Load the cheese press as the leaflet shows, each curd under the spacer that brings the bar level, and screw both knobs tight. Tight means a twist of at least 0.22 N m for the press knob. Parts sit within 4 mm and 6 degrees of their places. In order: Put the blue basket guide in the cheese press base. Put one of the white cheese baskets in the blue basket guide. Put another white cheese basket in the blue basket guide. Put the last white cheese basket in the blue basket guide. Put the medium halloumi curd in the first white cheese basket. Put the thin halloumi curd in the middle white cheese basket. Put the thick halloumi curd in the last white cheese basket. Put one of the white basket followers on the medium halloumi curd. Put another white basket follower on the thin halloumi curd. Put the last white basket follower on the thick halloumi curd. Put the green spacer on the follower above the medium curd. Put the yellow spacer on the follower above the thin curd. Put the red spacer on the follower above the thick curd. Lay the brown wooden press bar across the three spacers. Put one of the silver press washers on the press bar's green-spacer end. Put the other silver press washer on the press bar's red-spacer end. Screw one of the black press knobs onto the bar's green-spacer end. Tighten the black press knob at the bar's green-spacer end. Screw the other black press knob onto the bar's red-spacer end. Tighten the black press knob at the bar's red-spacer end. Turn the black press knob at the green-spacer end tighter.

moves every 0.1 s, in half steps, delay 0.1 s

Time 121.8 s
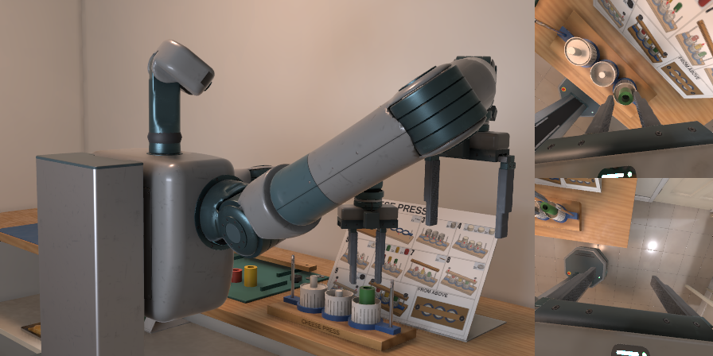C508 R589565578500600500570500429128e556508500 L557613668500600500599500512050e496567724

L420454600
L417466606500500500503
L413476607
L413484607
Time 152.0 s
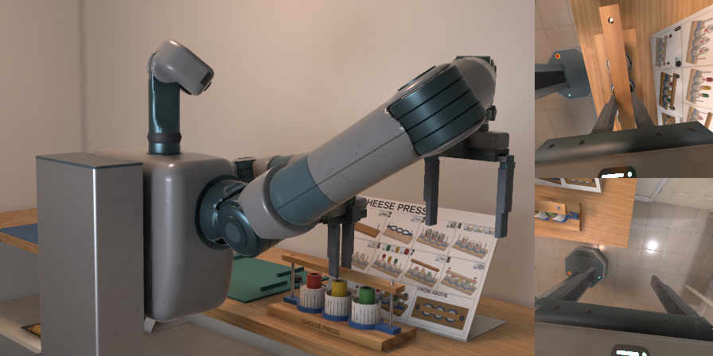C508 R589565578500600500570500429128e556508500 L544613680500600505571496570033e486564735

L498510500496500499500
L496510499494500499500
L496510499492500500500
L496510501492500500500
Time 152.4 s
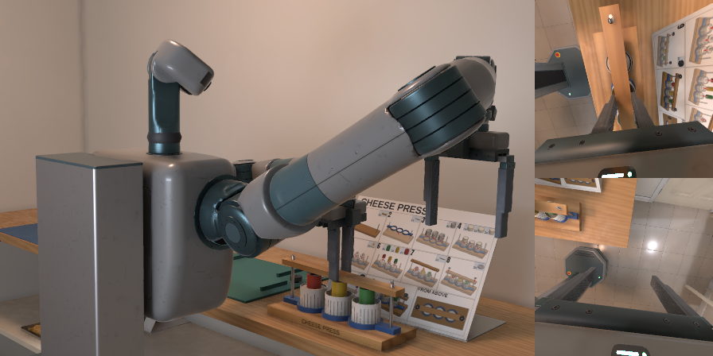C508 R589565578500600500570500429128e556508500 L544616680501600503571498571033e485566736

L498508502
hold
hold
hold
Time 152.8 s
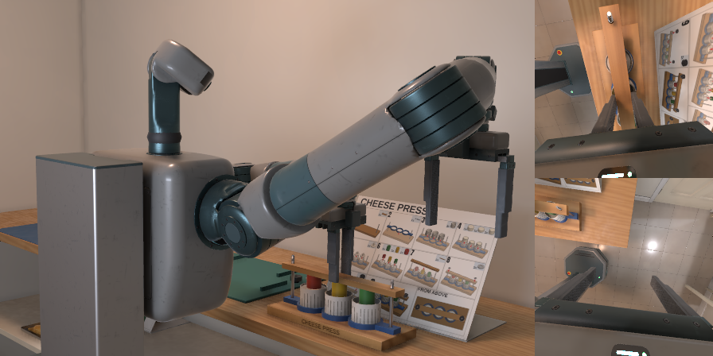C508 R589565578500600500570500429128e556508500 L544617680500600500571500571033e484568737

L498500500500500500514
L498500500500500500512
hold
hold
L495486503
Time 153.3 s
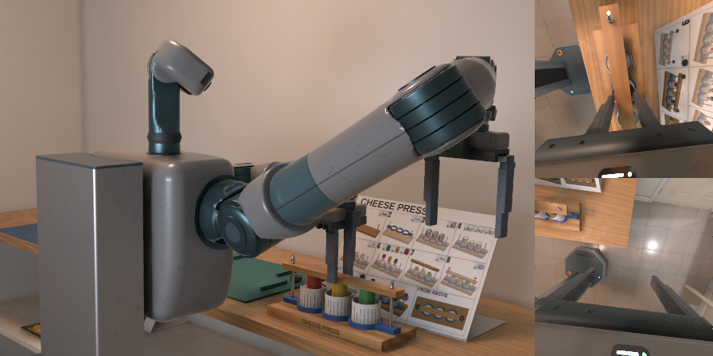C508 R589565578500600500570500429128e556508500 L544617680500600500571500571045e484568737

L494462507500498498500
L492442529500490498500
L487434565500478500500
L482440600500464500500
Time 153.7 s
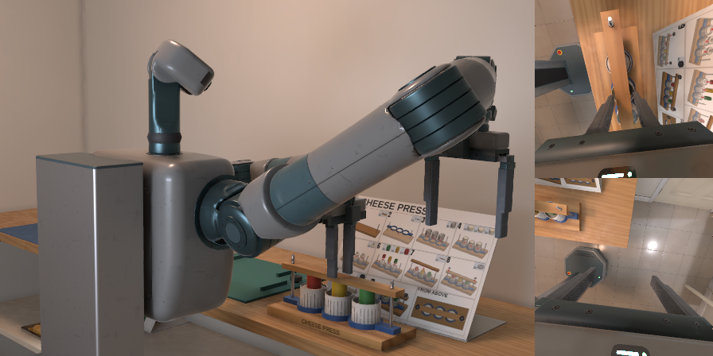C508 R589565578500600500570500429128e556508500 L544613681501600500570500572045e483566738

L480452620500456500500
L478466626500452500503
L479476624500450500500
L480484618500450500495
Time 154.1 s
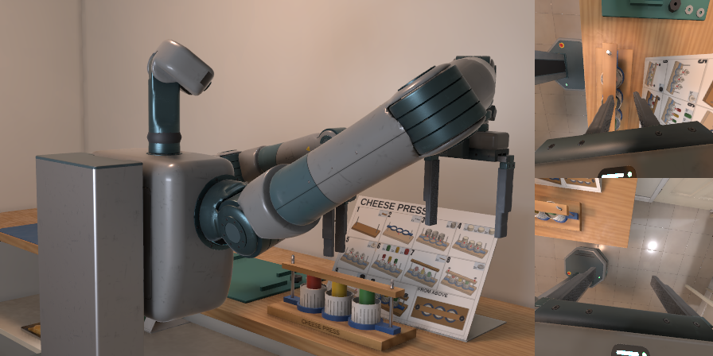C508 R589565578500600500570500429128e556508500 L542605699501600500553500585048e474561745

L481490613500450500500
L482494609502450500500
L482498607502450500500
L483502605502450500500
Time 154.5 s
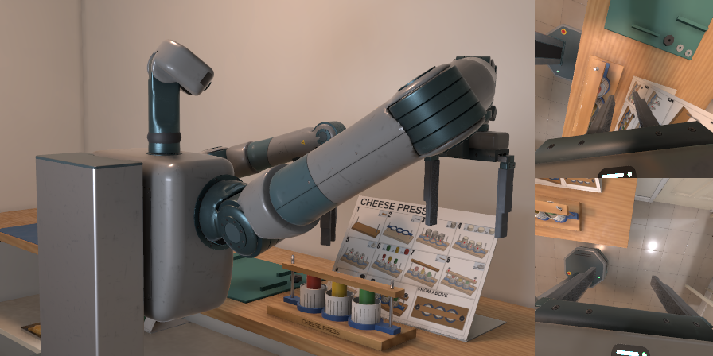C508 R589565578500600500570500429128e556508500 L539603718500600499526501596043e464560751

L483504605500450500500
L483508605500450500500
L481512602500450500500
L481518602502450498500
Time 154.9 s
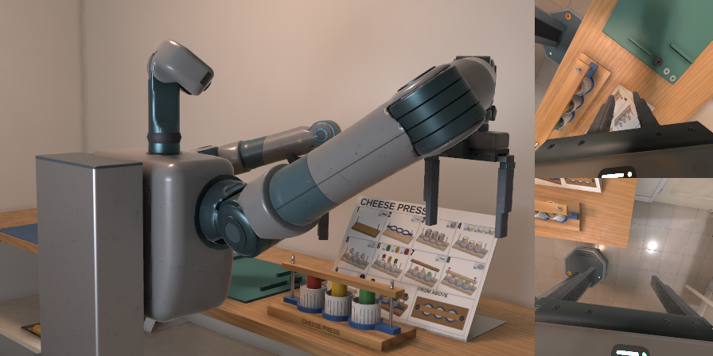C508 R589565578500600500570500429128e556508499 L537603735500600499498501600043e458560755

L481524602502450498500
L483530603502450500500
L483538603502450500500
L484552601502450500500
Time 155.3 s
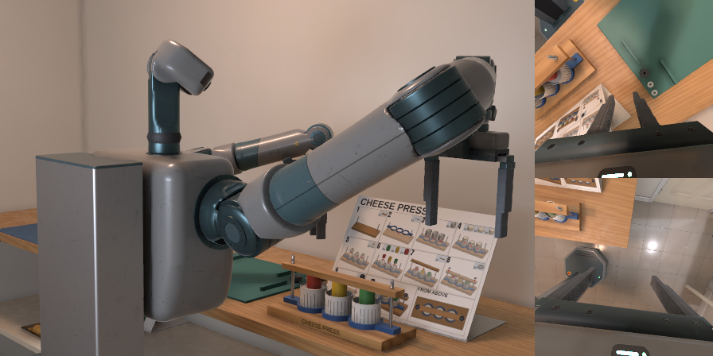C508 R589565578500600500570500429128e556508499 L535607752500600500470500595043e452561757

L482568600502450498500
L484584589500452498500
L485600573500454498500
L490600551502462500500
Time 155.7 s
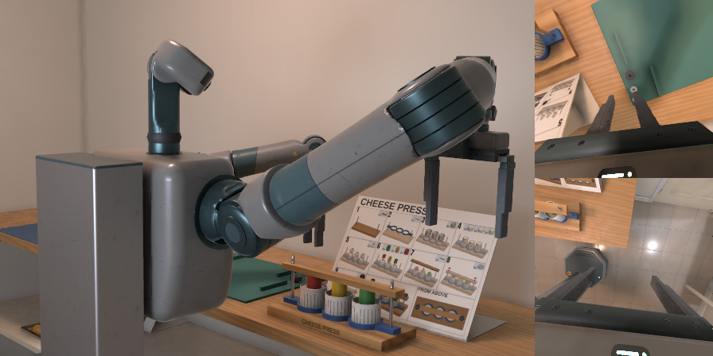C508 R589565578500600500570500429128e556508499 L533617768500600500444500583043e449565758

L492590529502474500500
L495564513502484498500
L497538504
L496520501
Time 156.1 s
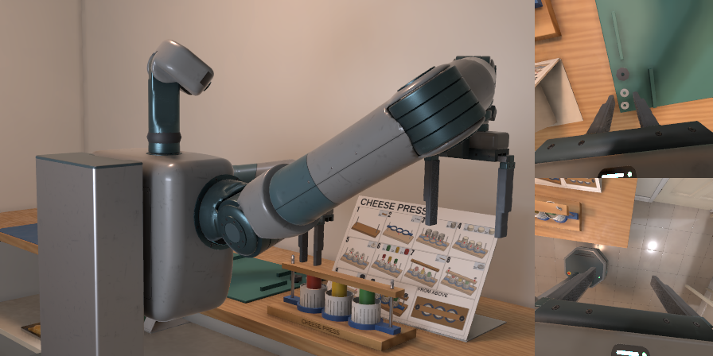C508 R589565578500600500570500429128e556508499 L532632775500600500431500572043e449573758

hold
L498502500500500500500
L498500500
hold
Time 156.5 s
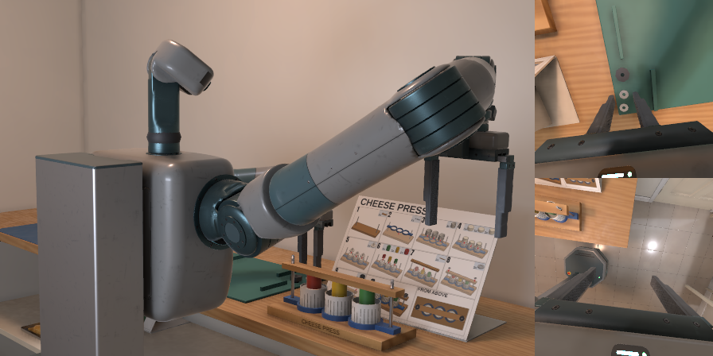C508 R589565578500600500570500429128e556508499 L532635775500600500429500571043e448574758

hold
L498500500
L498514500
L498532502
L498540502
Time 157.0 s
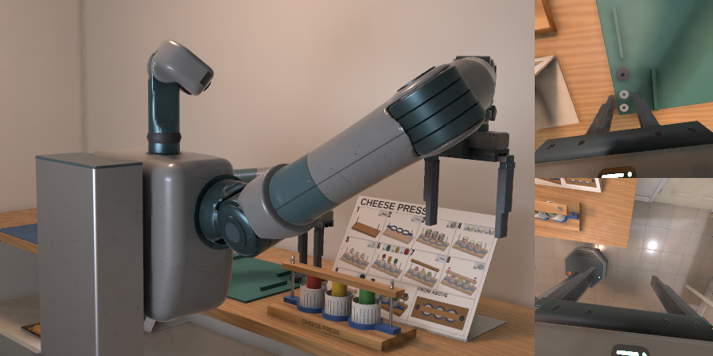C508 R589565578500600500570500429128e556508499 L532636775500600500429500571043e448574757

L498540500
L498526500
L498514500500500500470
L498506500
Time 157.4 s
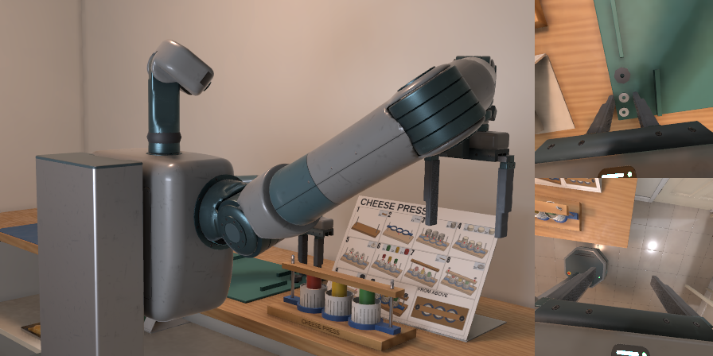C508 R589565578500600500570500429128e556508499 L532642775500600500429500571043e449578757

hold
hold
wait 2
L496490499
L496468497
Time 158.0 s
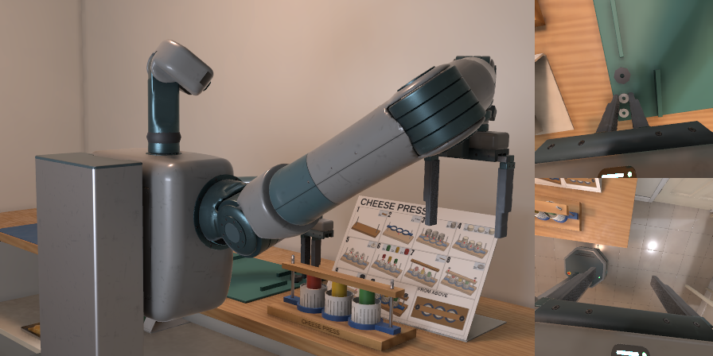C508 R589565578500600500570500429128e556508499 L532643775500600500429500571022e449578757

L498436498
L500402492
L503380484
L506370473
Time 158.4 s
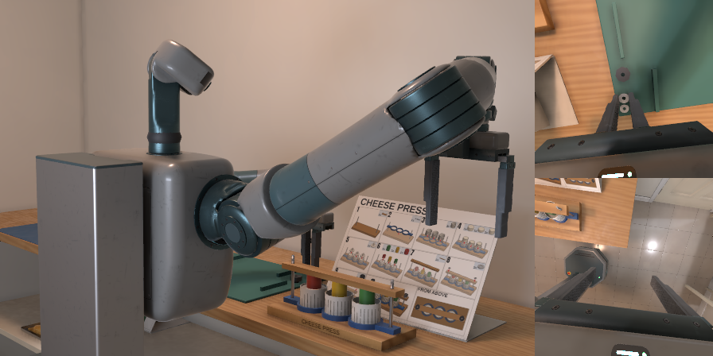C508 R589565578500600500570500429128e556508499 L532635775500600500429500571022e449574757

L511368457500500500500
L516372442
L521380429
L523390417
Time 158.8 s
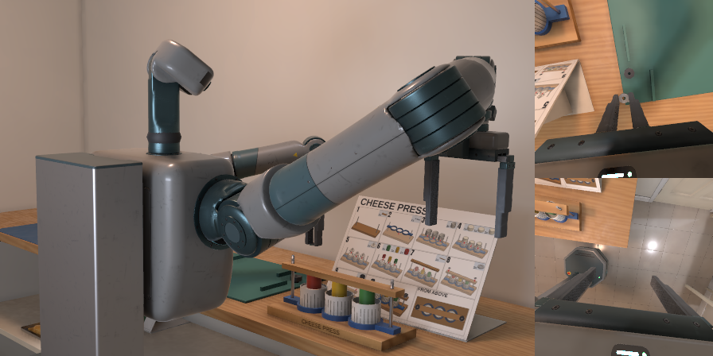C508 R589565578500600500570500429128e556508499 L534614769501600500429500571022e451564758

L527400406
L529412396
L533422388
L534432382
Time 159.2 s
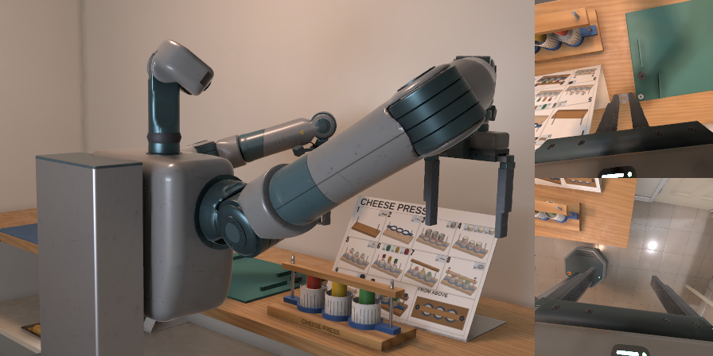C508 R589565578500600500570500429128e556508499 L539597754500600501429500571022e457555755

L537438379
L538448375
L538454373
L538464371
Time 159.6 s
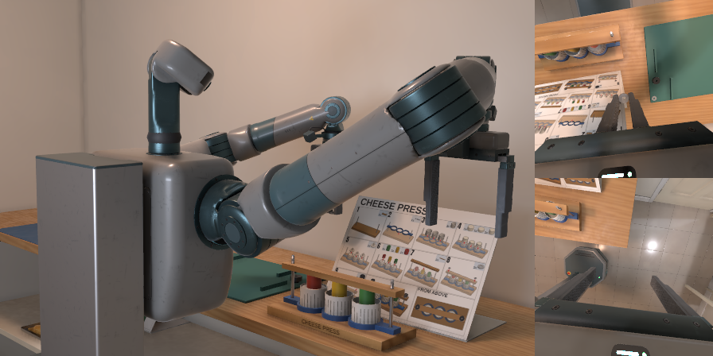C508 R589565578500600500570500429128e556508500 L545587735500600501429500571022e466549749

L539468369
L539476367
L540482365
L539488367
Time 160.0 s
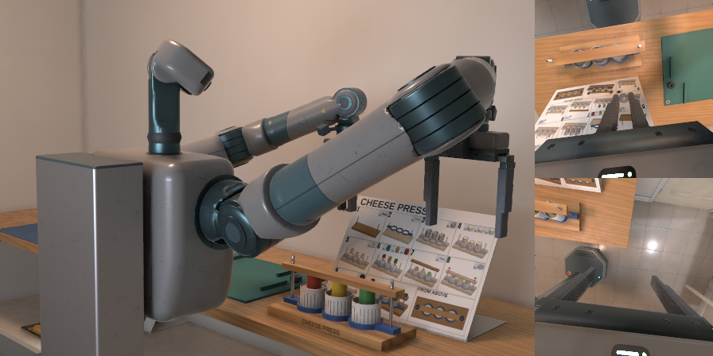C508 R589565578500600500570500429128e556508500 L552581713500600501429500571022e478545741

L539492367
L539498367
L540504365
L542512366
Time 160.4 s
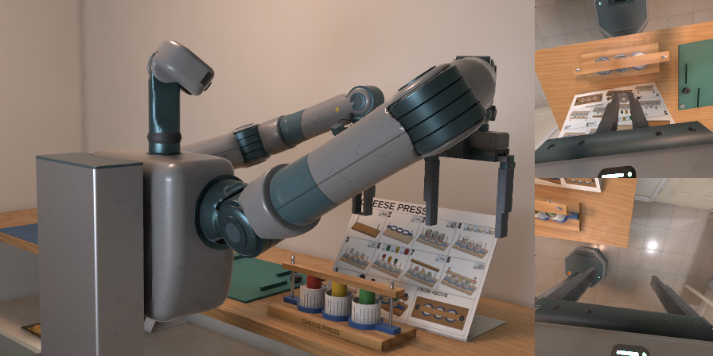C508 R589565578500600500570500429128e556508500 L559580691500600501429499571022e489543730

L541520368
L540528371
L535540379
L530554394
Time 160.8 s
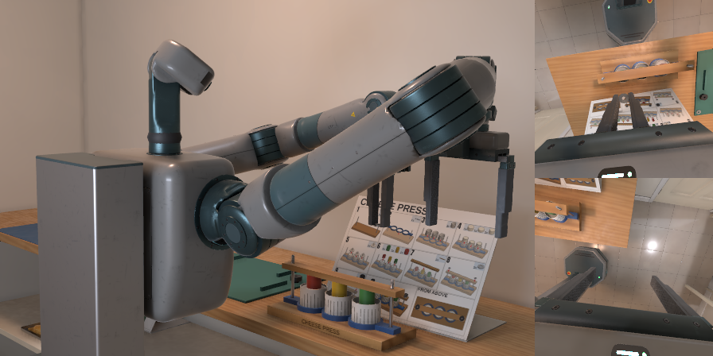C508 R589565578500600500570500429128e556508500 L566583670500600501429499571022e500543717

L523562419
L512560449
L505550476
L500534492
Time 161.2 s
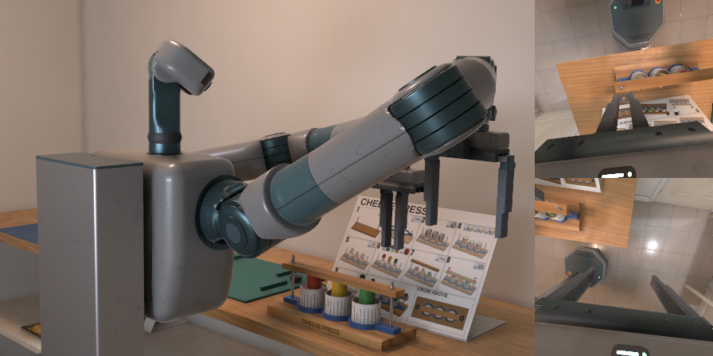C508 R589565578500600500570500429128e556508500 L570593655500600501429499571022e507547707

hold
L496506499
hold
hold
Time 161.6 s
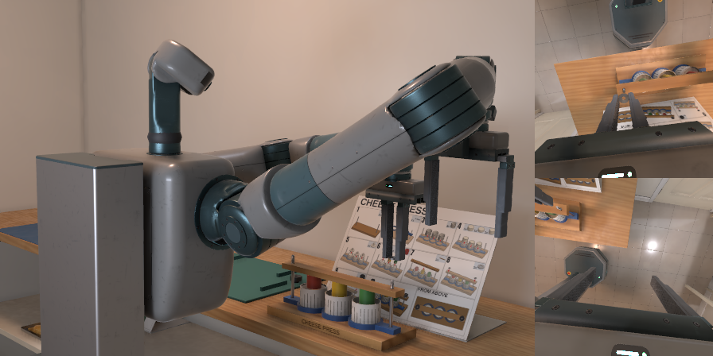C508 R589565578500600500570500429128e556508500 L571597654500600500429500571022e507550707

hold
hold
L498504502
L496518501
L496534499
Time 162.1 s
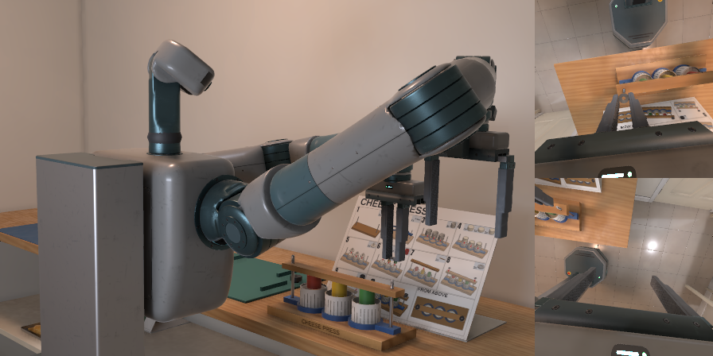C508 R589565578500600500570500429128e556508500 L571598654500600500429500571022e507550707

L496548499
L496550499
L496540501
L496530501
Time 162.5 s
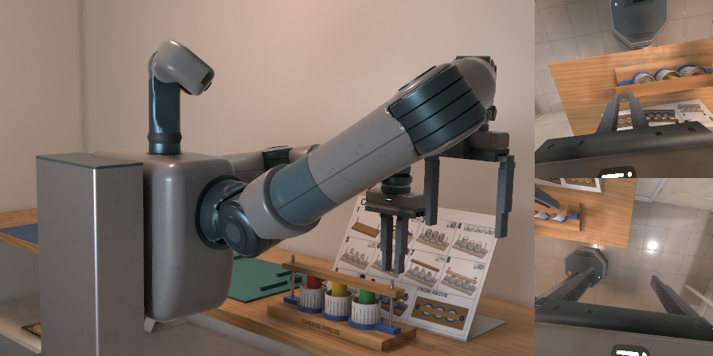C508 R589565578500600500570500429128e556508500 L571605654500600500430500571022e507554708

L498522502
L498514500
hold
L496502499
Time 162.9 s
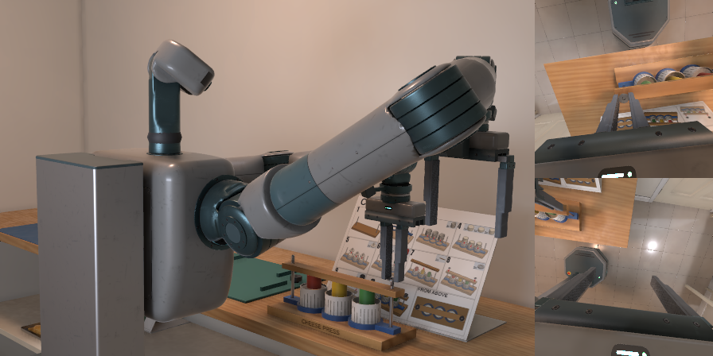C508 R589565578500600500570500429128e556508500 L571609654500600500429500571022e507557708

hold
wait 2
L496502501
L498510502
L498516502
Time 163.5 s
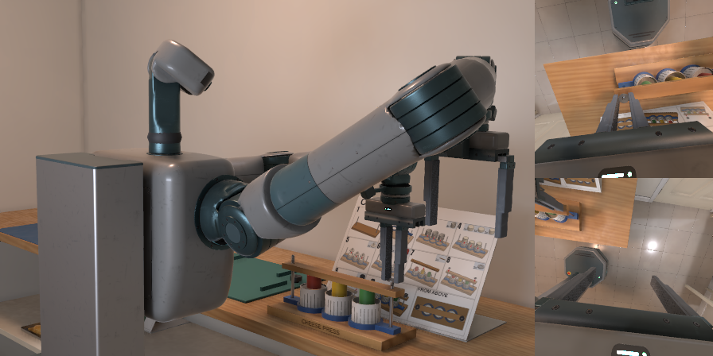C508 R589565578500600500570500429128e556508500 L571610654500600500429500571022e507557708

L498520500
L496518499
L496512499
hold
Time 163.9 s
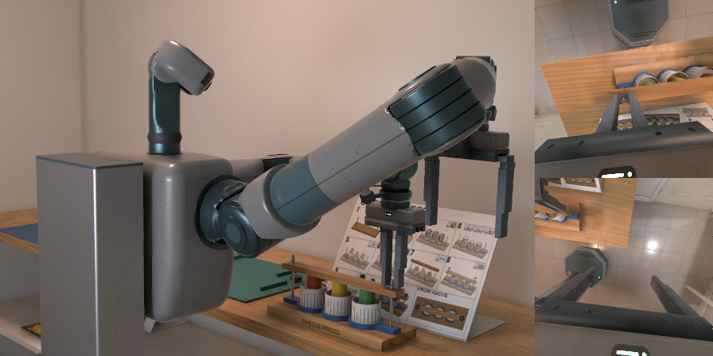C508 R589565578500600500570500429128e556508500 L571613654500600500429500571022e507559709

hold
hold
L498498500500500500515
L498498500500500500512
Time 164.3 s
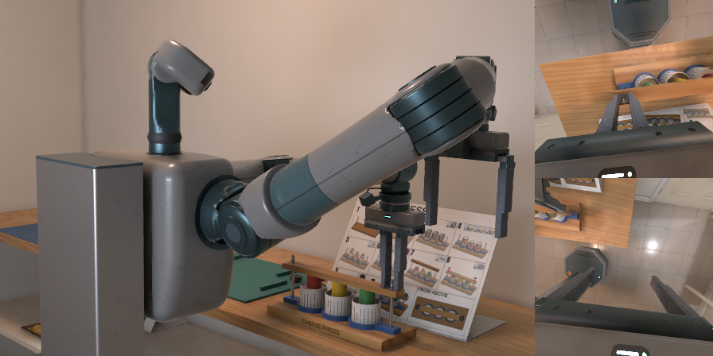C508 R589565578500600500570500429128e556508500 L570614654500600500429500571022e506560709

hold
hold
L496494501
L496472501
L495442505500500500504
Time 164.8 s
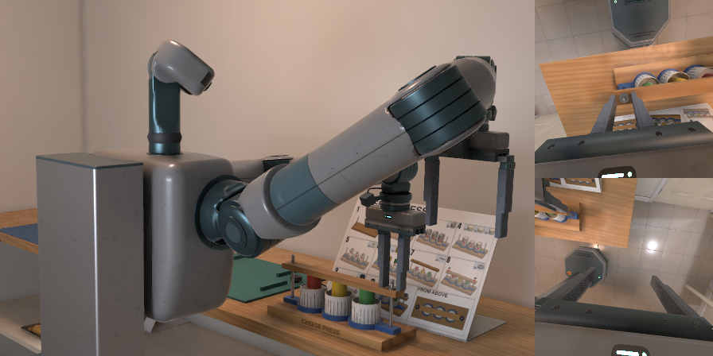C508 R589565578500600500570500429128e556508500 L571614654500600500429500571034e507560709

L492406519
L487384534
L482374558
L477378575
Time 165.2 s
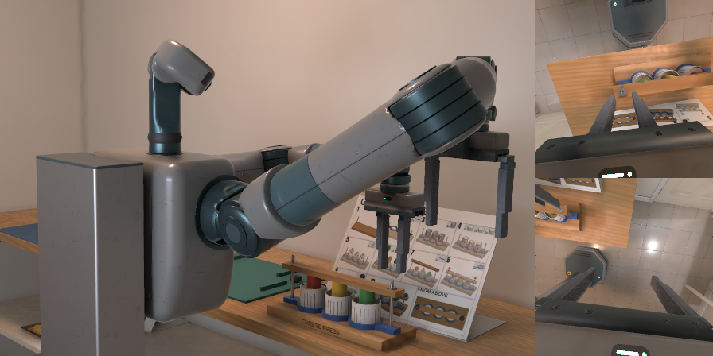C508 R589565578500600500570500429128e556508500 L570602656500600500429500571038e506552710

L473390594
L470402608
L466416618
L465428623500500500504
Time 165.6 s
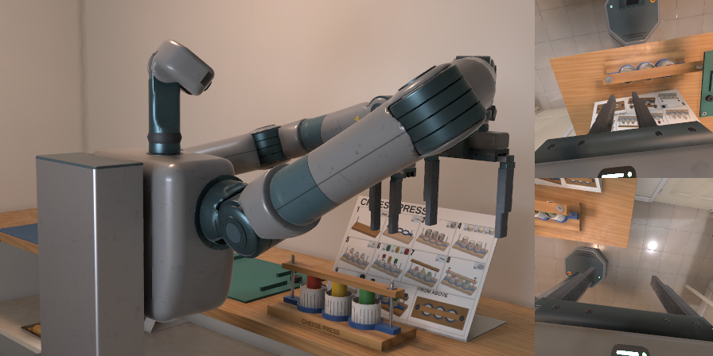C508 R589565578500600500570500429128e556508500 L567583670500600500429500571038e500541717

L463440631
L462450635
L462460639
L459470641
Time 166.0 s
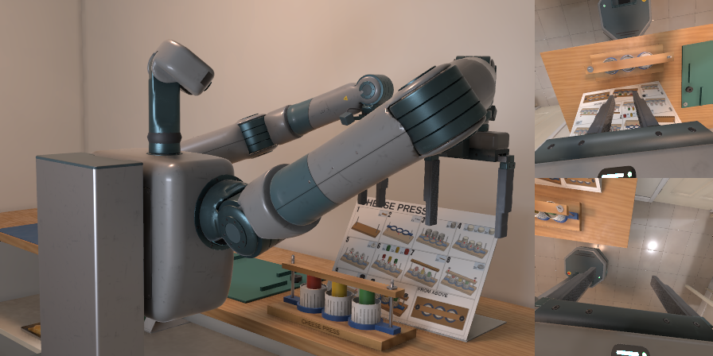C508 R589565578500600500570500429128e556508500 L562573691500600500429500571042e490536727

L459478643
L459488643
L461498643
L461508643
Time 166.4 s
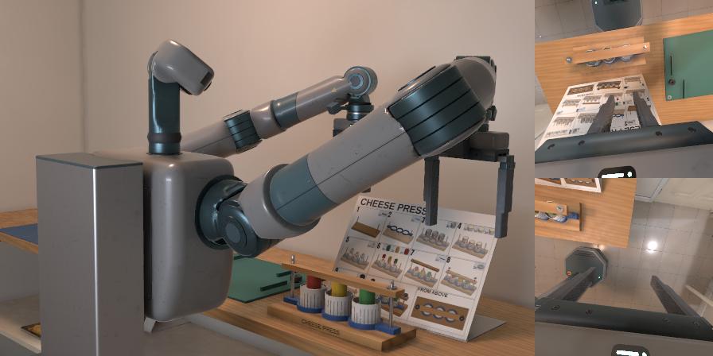C508 R589565578500600500570500429128e556508500 L556569714500600500430500571042e480535736

L461520641
L460532639
L460546637
L463556633
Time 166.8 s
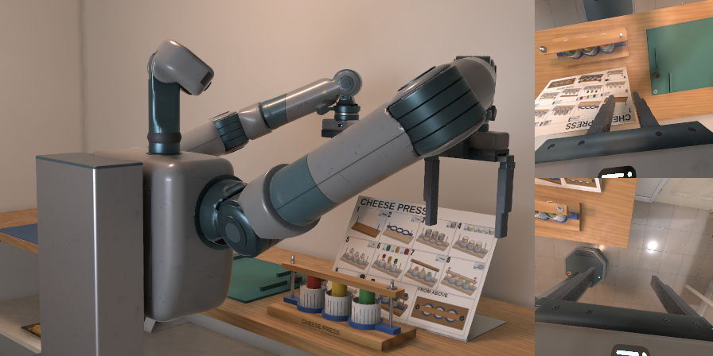C508 R589565578500600500570500429128e556508500 L550571738500600500430500571042e472536744

L464570625
L466580618
L468596606
L472606598
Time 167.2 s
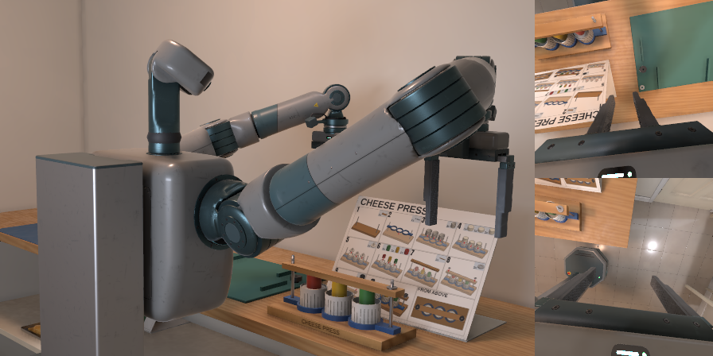C508 R589565578500600500570500429128e556508499 L545582759500600499430500571042e465542749

L475618583
L477624573
L482632558
L485636546
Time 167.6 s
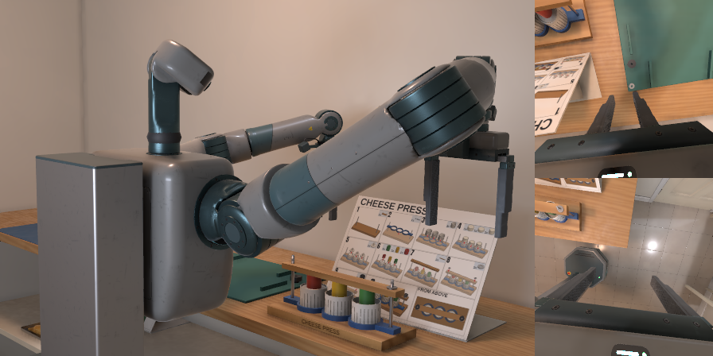C508 R589565578500600500570500429128e556508499 L542601773500600500430500571042e461552753

L489636533
L491628523
L494606511
L495582505
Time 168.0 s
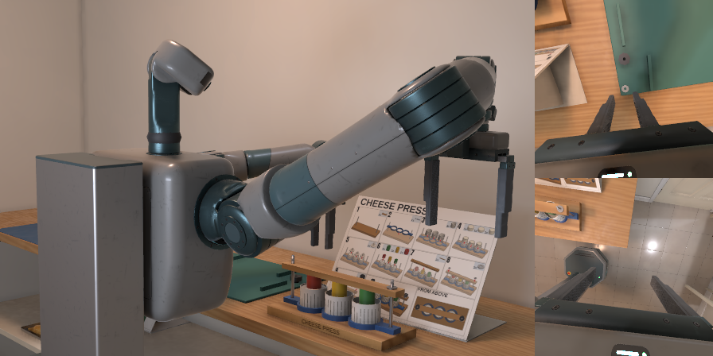C508 R589565578500600500570500429128e556508499 L540623780500600500429500571042e459564754

L496552501
L496530499
hold
L496504499
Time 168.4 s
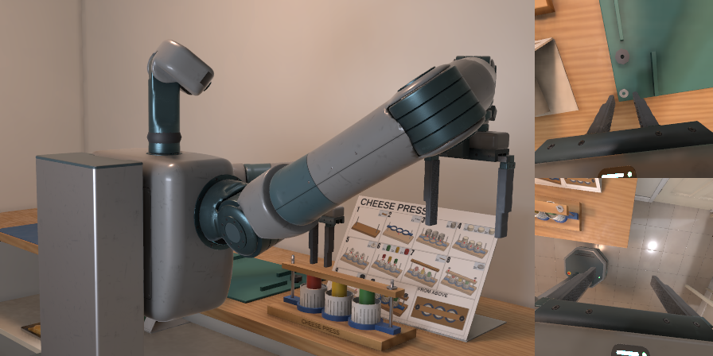C508 R589565578500600500570500429128e556508499 L540634781500600500429500571042e459569754

hold
hold
hold
L498500500
L498516500
